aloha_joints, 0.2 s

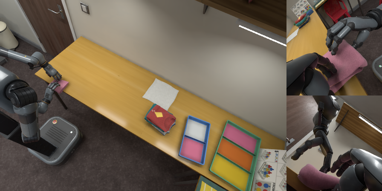R joints -31 12 -58 95 39 60 -54, 330 5 851, 92 9 -38, 38 4 93, 37, tips 17 22 123, 26 75 124, 6 76 124, -15 75 121. L joints 32 61 -68 125 63 -47 -22, 385 82 852, 0 9 -100, -5 100 9, 64, tips 17 -7 123, 27 -87 125, 6 -87 124, -16 -87 121. Torso joints 741. Base. Camera -48 -911 2115, 48 16 -86, 48 -87 11
[0.560, 1.065, -1.194, 2.174, 1.094, -0.816, -0.392, 0.67, 0.017, -0.007, 0.123, 0.027, -0.087, 0.125, 0.006, -0.087, 0.124, -0.016, -0.087, 0.121, -0.534, 0.218, -1.006, 1.662, 0.677, 1.055, -0.936, 0.39, 0.017, 0.022, 0.123, 0.026, 0.075, 0.124, 0.006, 0.076, 0.124, -0.015, 0.075, 0.121, 0.741, 0.000, 0.000, 0.000]

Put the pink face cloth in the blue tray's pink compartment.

[0.561, 1.062, -1.196, 2.171, 1.093, -0.819, -0.391, 0.67, 0.017, -0.007, 0.123, 0.027, -0.088, 0.125, 0.006, -0.087, 0.125, -0.016, -0.087, 0.121, -0.532, 0.218, -1.006, 1.650, 0.676, 1.065, -0.929, 0.20, 0.017, 0.031, 0.121, 0.026, 0.068, 0.124, 0.006, 0.071, 0.124, -0.015, 0.070, 0.121, 0.741, 0.000, 0.000, 0.000]
